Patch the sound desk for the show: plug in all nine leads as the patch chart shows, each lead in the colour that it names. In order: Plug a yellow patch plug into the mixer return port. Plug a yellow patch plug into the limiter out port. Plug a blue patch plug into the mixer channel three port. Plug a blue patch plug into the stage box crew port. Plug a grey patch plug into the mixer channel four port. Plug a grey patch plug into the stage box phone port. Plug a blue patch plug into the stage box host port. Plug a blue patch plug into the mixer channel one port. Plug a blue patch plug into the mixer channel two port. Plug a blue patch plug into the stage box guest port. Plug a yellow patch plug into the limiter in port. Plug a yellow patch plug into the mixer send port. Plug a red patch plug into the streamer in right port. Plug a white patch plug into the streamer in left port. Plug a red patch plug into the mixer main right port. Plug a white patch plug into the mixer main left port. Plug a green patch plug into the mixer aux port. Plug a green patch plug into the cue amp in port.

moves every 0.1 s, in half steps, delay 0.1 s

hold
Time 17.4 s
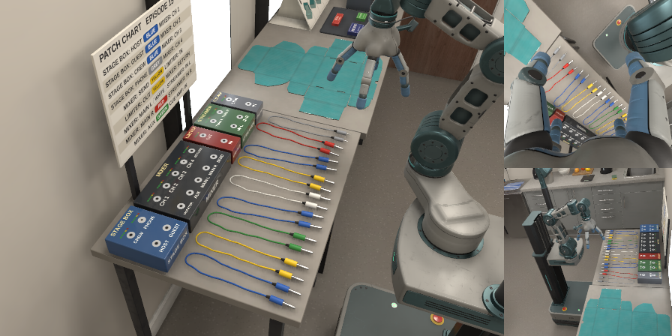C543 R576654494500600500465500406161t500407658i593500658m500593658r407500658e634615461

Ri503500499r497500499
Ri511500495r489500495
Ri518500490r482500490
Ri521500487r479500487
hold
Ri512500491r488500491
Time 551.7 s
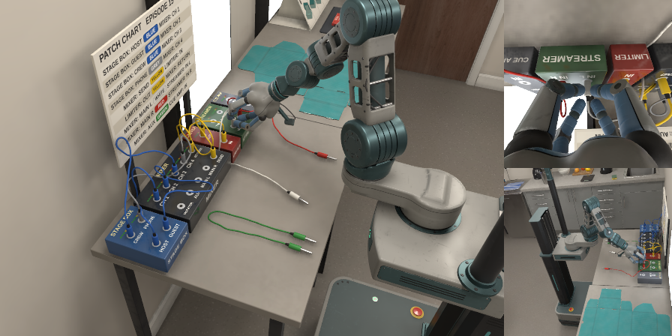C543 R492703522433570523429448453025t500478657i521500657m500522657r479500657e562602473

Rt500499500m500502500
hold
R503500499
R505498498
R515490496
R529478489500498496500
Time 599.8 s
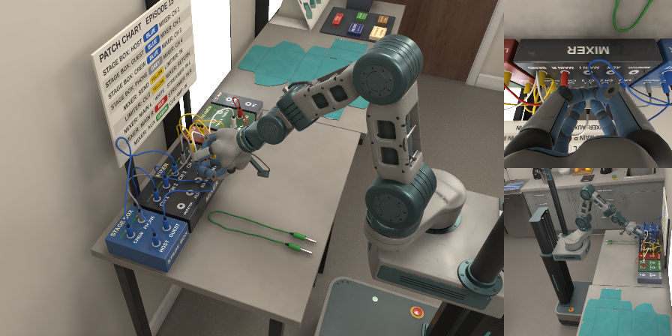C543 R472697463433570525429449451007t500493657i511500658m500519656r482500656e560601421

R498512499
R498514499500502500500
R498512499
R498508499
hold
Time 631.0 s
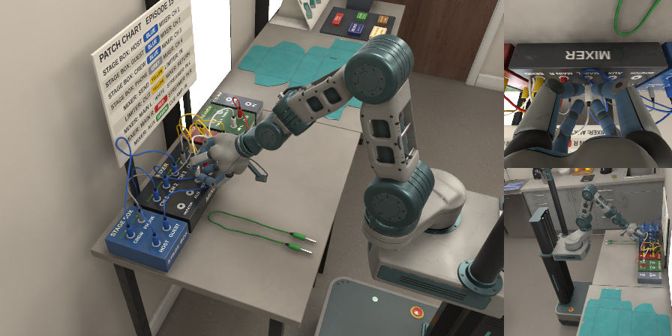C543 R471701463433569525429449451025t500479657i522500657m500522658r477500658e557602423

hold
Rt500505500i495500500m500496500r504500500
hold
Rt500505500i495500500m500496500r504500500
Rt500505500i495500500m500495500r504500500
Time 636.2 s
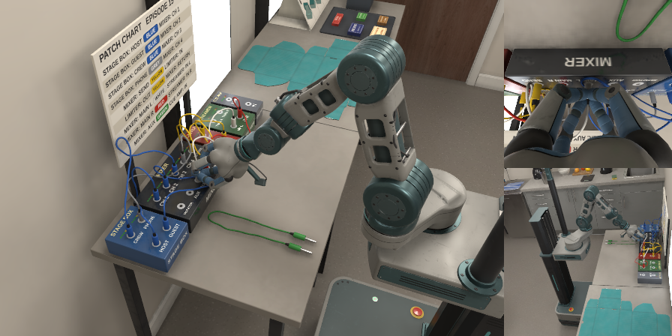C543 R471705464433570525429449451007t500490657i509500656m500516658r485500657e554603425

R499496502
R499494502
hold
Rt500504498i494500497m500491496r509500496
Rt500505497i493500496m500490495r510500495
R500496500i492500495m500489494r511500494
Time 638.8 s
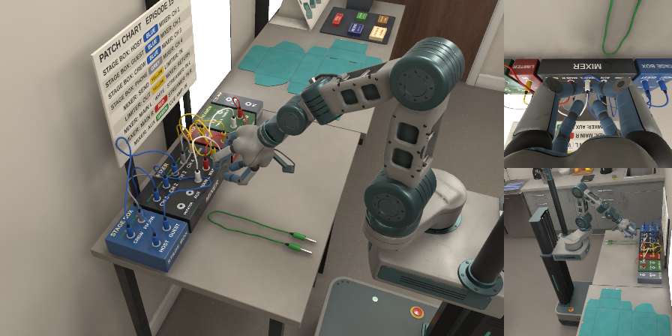C543 R489693457442579520424456453030t500475658i524500657m500525658r476500658e574598412

R534498479480498471500
R532500475481498469500
R529500476481498469500
R529500476480498471500
R525502474480498471500
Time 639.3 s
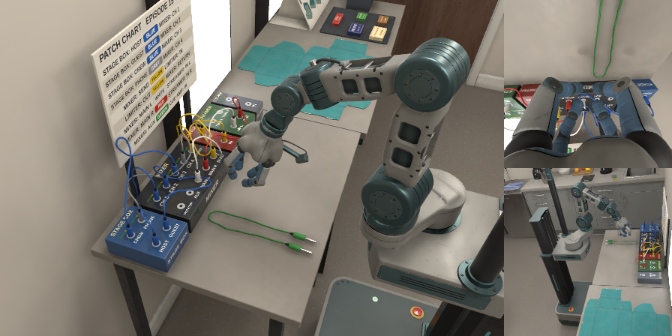C543 R499692450464593505414470458030t500475658i524500657m500525658r476500658e575597412

R524500472480498471500
R524500472481496469500
R524500472481496469500
R524502472480498471500
R526502472483498470500
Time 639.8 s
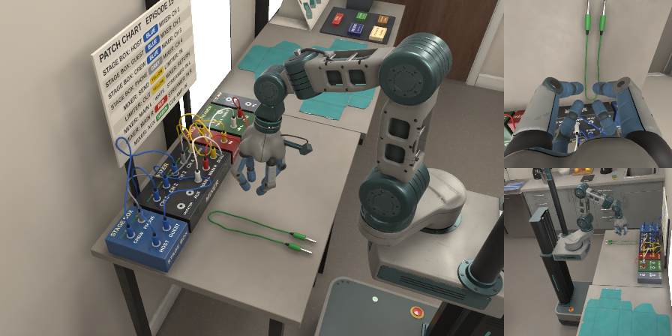C543 R507692442491599488409487460030t500475658i524500657m500525658r476500658e569598417

R529502472486498469500
R531506472488498468500
R531514472491500467500
R530520470494500466500e459516507
R528526469494498466500
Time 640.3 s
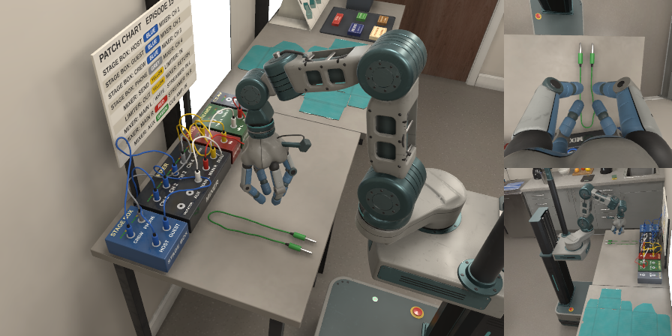C543 R516694434519595477409509459030t500475658i524500657m500525658r476500658e561599422

R529532467494498466500
R530538470496498467500
R531540468496498467500
R530542463496498467500
R529542467495498469500
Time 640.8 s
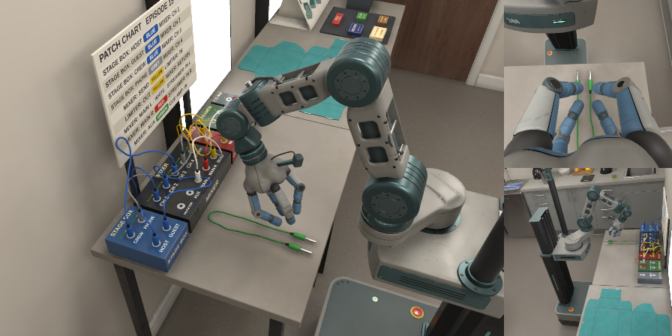C543 R526704424551582473418537457030t500475658i524500657m500525658r476500658e544607425

R523534475497498474500
R517524483499498484500
R511512492499498493500
R504504497499500497500
hold
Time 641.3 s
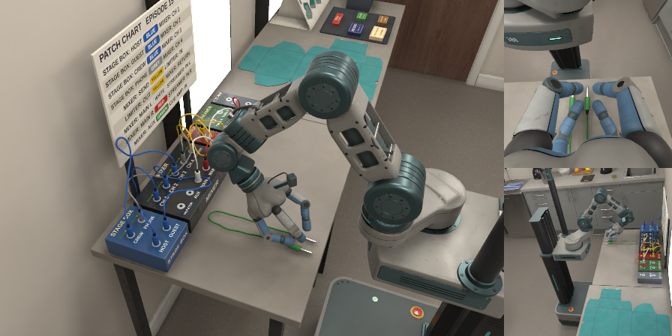C543 R531710419565571472426550454030t500475658i524500657m500525658r476500658e537612426

hold
hold
R500502500
R499506502
R499510502
R501512503
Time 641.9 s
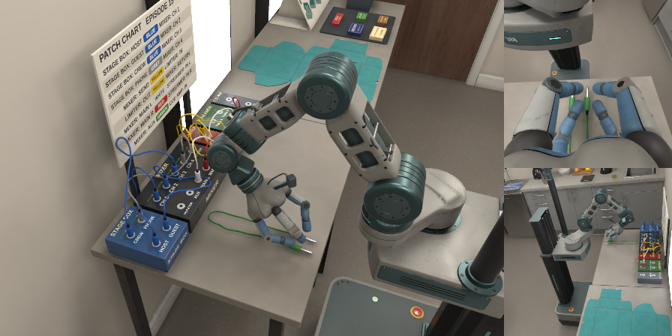C543 R531711419565571472426550455030t500475658i524500657m500525658r476500658e536613426

R501512503
R499510502
R499510502
R500510500
R502510501
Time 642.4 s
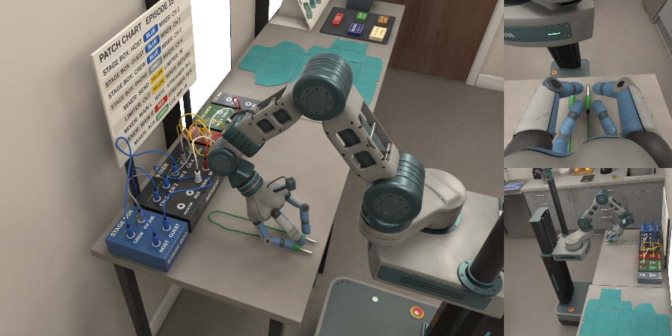C543 R530714420565571472426550455030t500475658i524500657m500525658r476500658e535614427

R499510502
R499510502
R500510500
R502510501
R502508501
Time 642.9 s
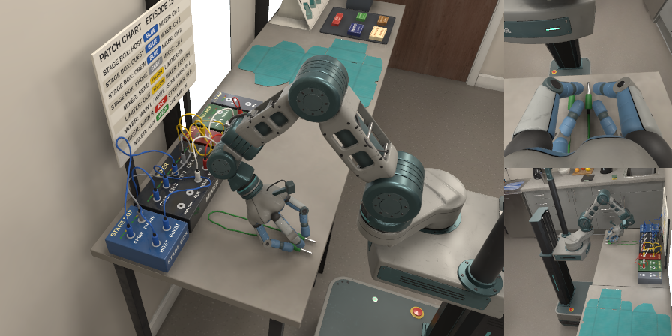C543 R530717420565571472426550455030t500475658i524500657m500525658r476500658e533615427

R500508500
R500508500
R499508502
R500506500
R500506500
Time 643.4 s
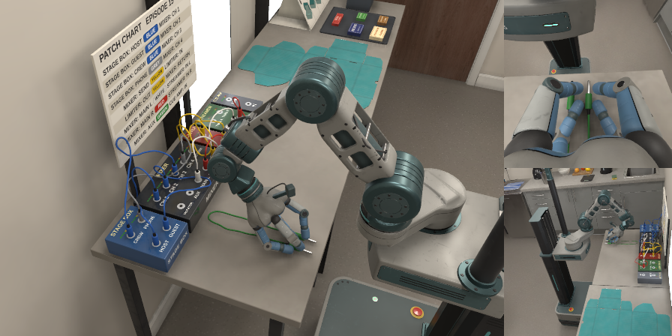C543 R531719420565571472426550455030t500475658i524500657m500525658r476500658e532617428

R500506500
R500500500
R500498500m500501500r499500500
hold
hold
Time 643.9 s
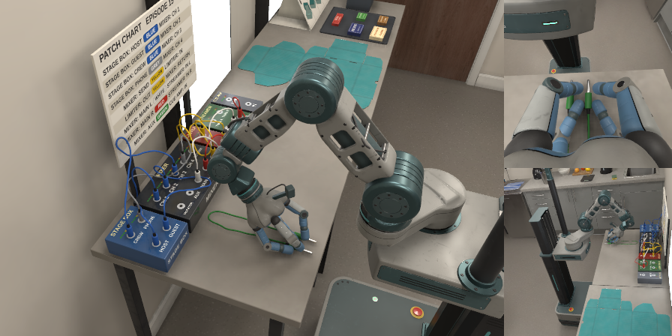C543 R531720420565571472426550455030t500475658i524500657m500524658r476500658e532617428

hold
hold
hold
R500502500t500505500i495500500m500495500r505500500
R500504500
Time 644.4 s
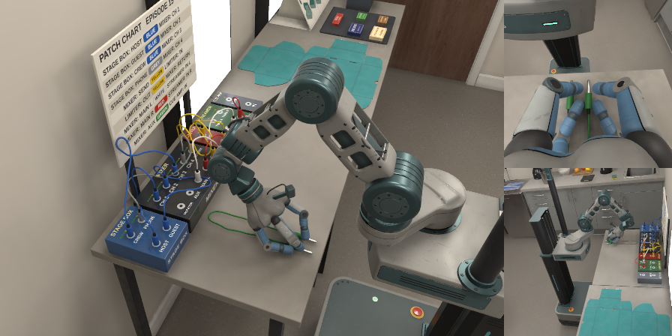C543 R531720420565571472426550455030t500476658i524500657m500524657r476500657e532617428

R500504500t500506500m500495500r505500500
Rt500506500i495500500m500500499r499500500
Rt500506500i495500500m500501500r499500500
Rt500506500i495500500
Rt500506500i495500500
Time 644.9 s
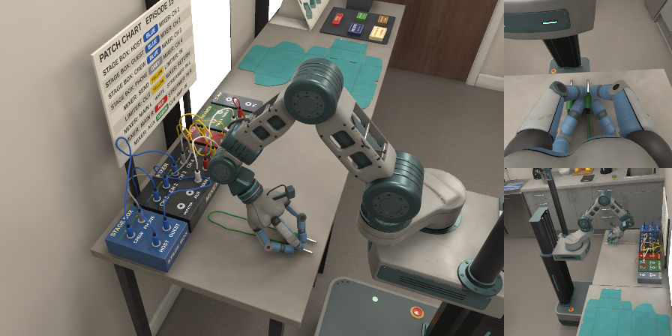C543 R531720420565571472426550455017t500485658i517500657m500521657r480500657e531617428

Rt500506500i495500500
Rt500506499i495500500
Rt500505499i495500500
Ri494500499
Rt500502499r501500500
Rt500505497i493500496m500495498r505500498
Rt500508495i489500493m500491496r510500496
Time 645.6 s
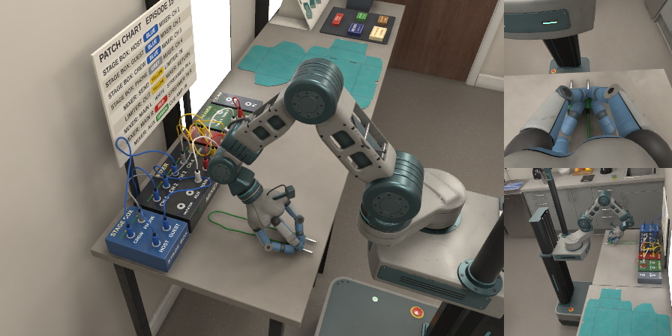C543 R531720420565571472426550455011t500491659i512500659m500521657r480500657e531617428

Rt500510494i486500491m500488494r512500494
Ri486500492
Rm500489495
hold
hold
hold
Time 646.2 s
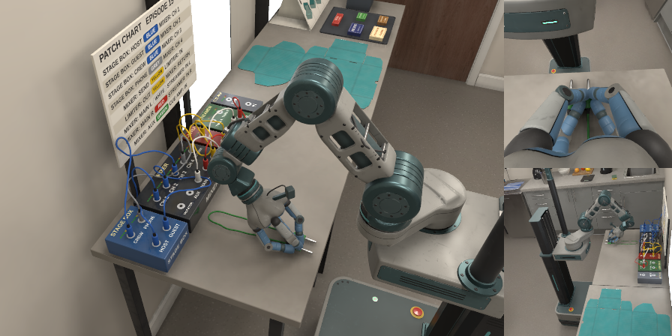C543 R531720420565571472426550455007t500493657i511500658m500519656r482500656e531617428

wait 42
R500494500
R500486500
R500480500
R499476502
R496472500503500504500
R493468501504498511500
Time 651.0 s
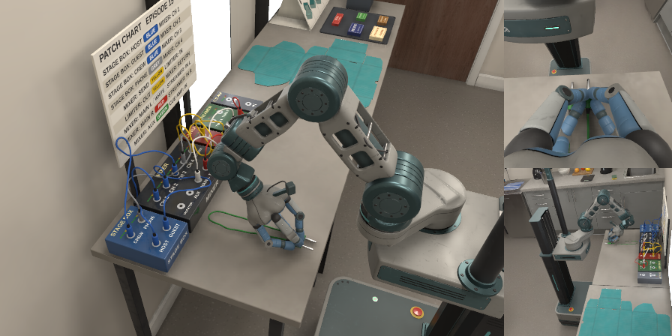C543 R530716420565571472426550455007t500493657i511500658m500519656r482500656e533615427

R489466499507498519500
R480462500509498524500
R470458497510498525500
R462458496512498526500
R457458498511498527500
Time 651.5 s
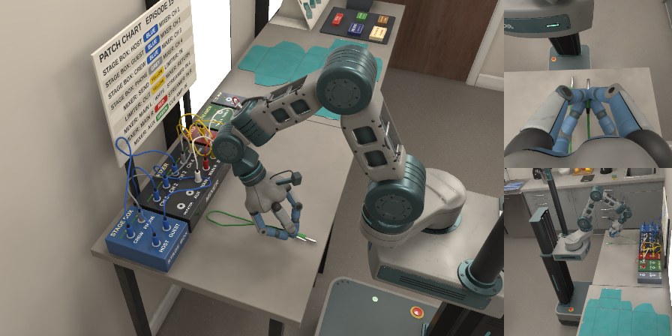C543 R525707420551583478419539457007t500493657i511500658m500519656r482500656e545606421

R453456498511498527500
R447456500511498527500
R445460501510498527500
R446466501510498527500
R448470502511498527500
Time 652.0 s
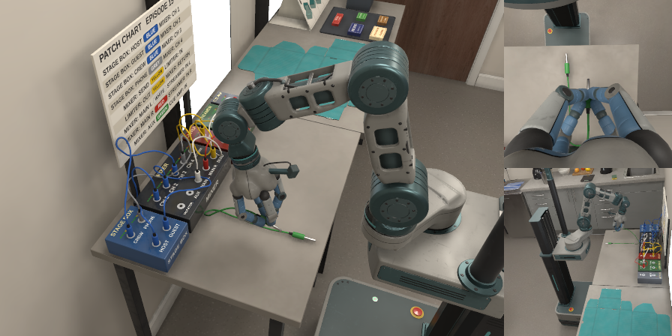C543 R511696420528595488412521458007t500493657i511500658m500519656r482500656e556601415

R452474504511498527500
R456482508511498527500
R461490513511498527500
R464496516511500527500
R466496520511500527500
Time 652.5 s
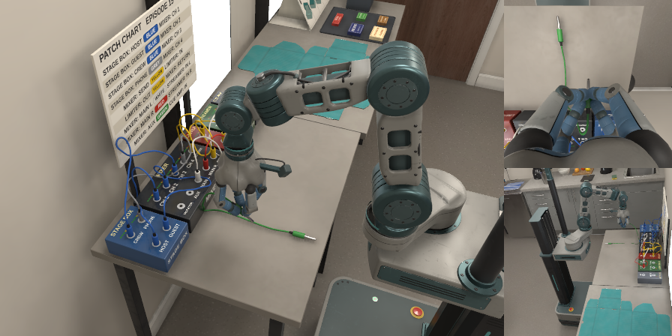C543 R498690422504600499409503458007t500493657i511500658m500519656r482500656e562600411

R469496523511500527500
R472496527511500529500
R473498529511500529500
R472500531511500527500
R472500531511500527500
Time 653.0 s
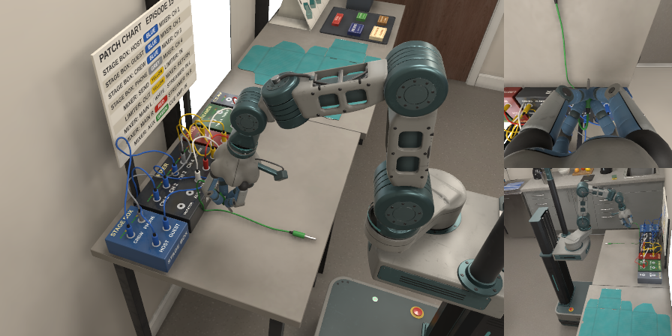C543 R489689429478597508411483457007t500493657i511500658m500519656r482500656e569598410

R473500534511500527500e516500490
R475500535511500529500
R476500533511500529500
R477500535511500527500
R476500533511500527500
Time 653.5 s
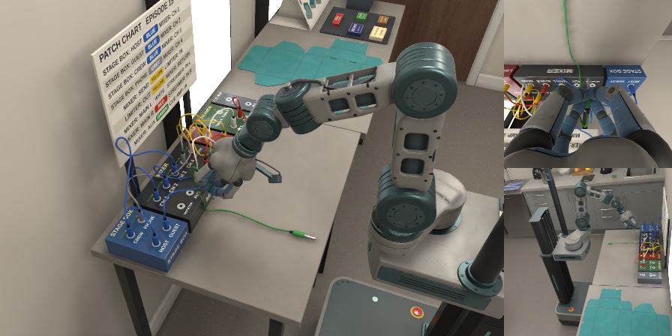C543 R480689439451585519419464454007t500493657i511500658m500519656r482500656e572598409

R476502528510500527500
R474508528508500521500
R476516528505500513500
R476526528505500509500
R474532528505500509500
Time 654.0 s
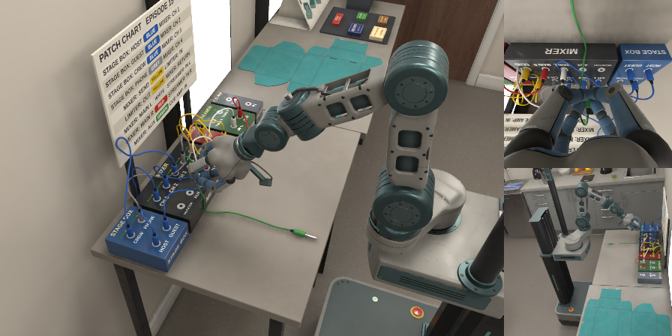C543 R473690446437574524426453451007t500493657i511500658m500519656r482500656e569599411

R479530521504500506500
R487522514502500505500
R495510506
hold
hold
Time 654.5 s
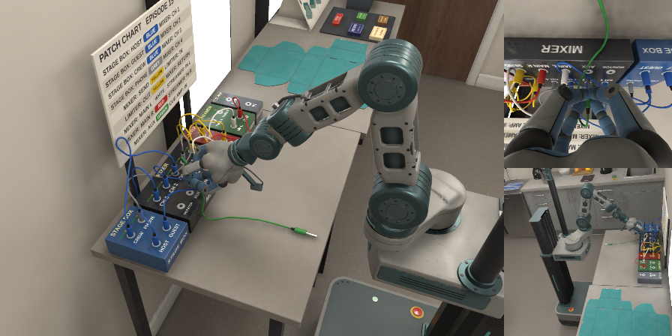C543 R468696451433570526429451450007t500493657i511500658m500519656r482500656e560601416

hold
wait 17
R500504500
R499510502
R497514501501500498500
R497516501
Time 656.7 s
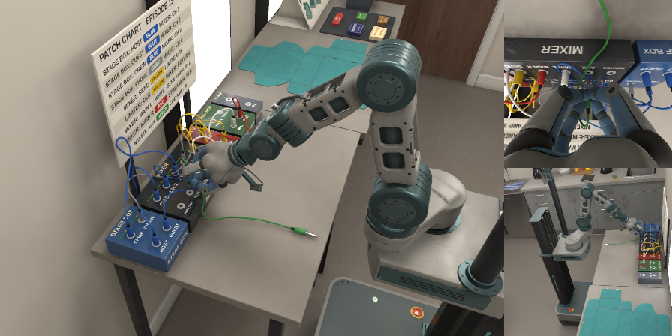C543 R468697451433570526429451450007t500493657i511500658m500519656r482500656e559601416

R497512501
R499508502
hold
R500502500
hold
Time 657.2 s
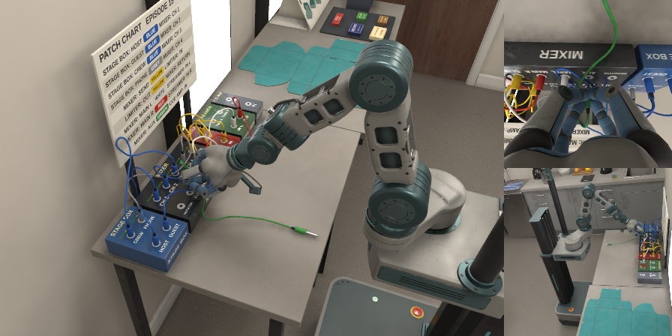C543 R468700451434570526428451450007t500493657i511500658m500519656r482500656e557602417

hold
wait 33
R500502500
R500504500
R500506500
R500506500
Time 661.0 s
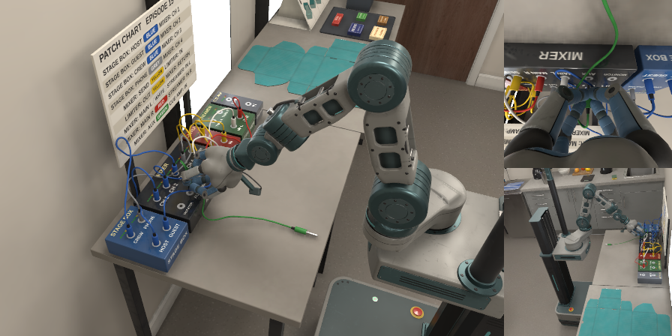C543 R468701451434570526428451450007t500493657i511500658m500519656r482500656e556602417

R500508500
R500510500
R502510501
R502510501
R500510500
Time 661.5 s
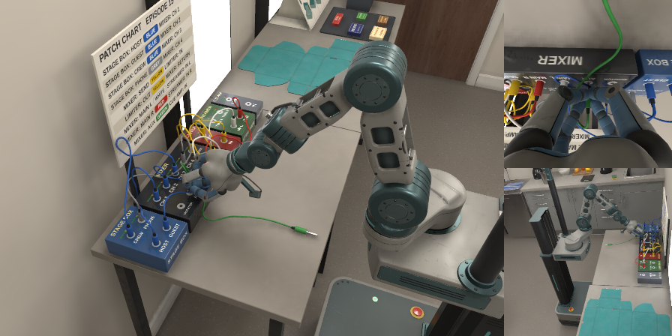C543 R468703451434570526428451450007t500493657i511500658m500519656r482500656e555602418

R500508500
R500506500
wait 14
R500500500500500500500
hold
hold
hold
Rt500508496i487500493
Rt500503497i492500495m500493497r507500497
Rt500493499i503500498m500499499r501500499
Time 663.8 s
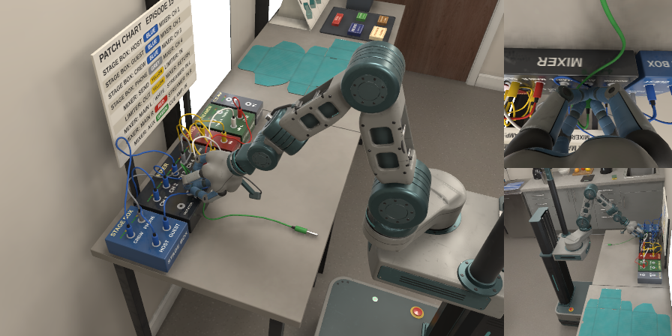C543 R468704451433570526429451450007t500493657i511500658m500519656r482500656e554603418

Rt500487500i509500500m500502501r497500501
Rt500488501i509500500m500503501r497500501
Rt500492501i507500501r497500501
hold
Rr498500501
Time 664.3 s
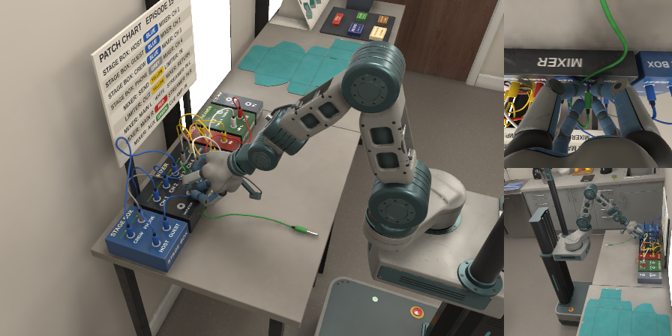C543 R468704451433570526429451450024t500479657i520500657m500522657r479500657e554603418

R499498502r498500501
R497490501
R496480503
R496480503
R495484502r501500500
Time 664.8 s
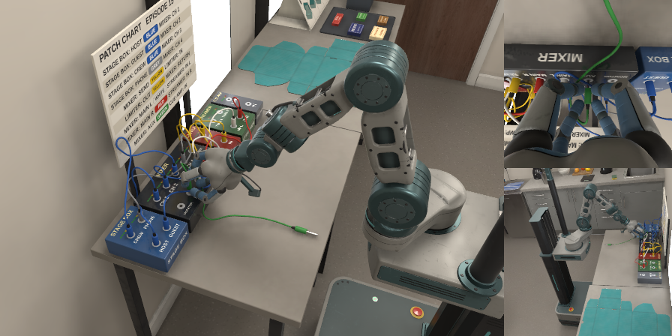C543 R467701452433570526429451450025t500478657i521500658m500522658r477500658e555602417

R497494501499500497500
R499498502r501500499
hold
Rt500505500i495500500m500495500r506500500
Rr505500500
